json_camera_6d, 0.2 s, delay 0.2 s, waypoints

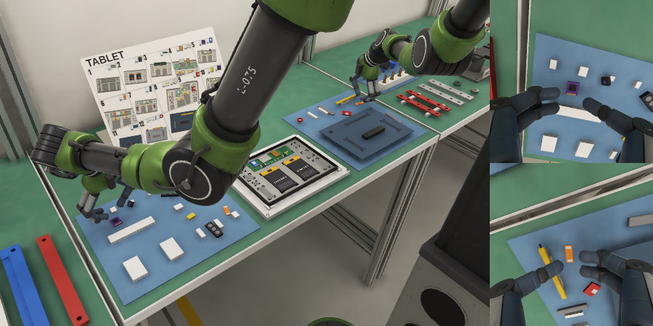R 408 -228 1380, -1 78 63, 42 58 -70, 20, tips 0 -19 130, 12 18 131, -12 18 131. L -312 114 926, -2 78 63, 71 -43 56, 29, tips 0 24 130, 12 -23 131, -12 -23 131. Base. Camera 722, 2 -77 -64
{"right": {"position": [0.408, -0.228, 1.380], "rotation": [0.906, -0.258, 0.335, 0.423, 0.577, -0.699], "gripper": 0.020, "thumb": [0.000, -0.019, 0.130], "index": [0.012, 0.018, 0.131], "middle": [-0.012, 0.018, 0.131]}, "left": {"position": [-0.312, 0.114, 0.926], "rotation": [-0.708, -0.459, 0.536, 0.706, -0.434, 0.560], "gripper": 0.029, "thumb": [0.000, 0.024, 0.130], "index": [0.012, -0.023, 0.131], "middle": [-0.012, -0.023, 0.131]}, "base": [0.000, 0.000, 0.000]}

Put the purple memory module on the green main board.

{"right": {"position": [0.408, -0.228, 1.380], "rotation": [0.904, -0.261, 0.338, 0.427, 0.578, -0.696], "gripper": 0.020, "thumb": [0.000, -0.019, 0.130], "index": [0.012, 0.018, 0.130], "middle": [-0.012, 0.017, 0.131]}, "left": {"position": [-0.313, 0.124, 0.934], "rotation": [-0.684, -0.472, 0.556, 0.729, -0.422, 0.539], "gripper": 0.029, "thumb": [0.000, 0.024, 0.130], "index": [0.012, -0.023, 0.130], "middle": [-0.012, -0.023, 0.130]}, "base": [0.000, 0.000, 0.000]}
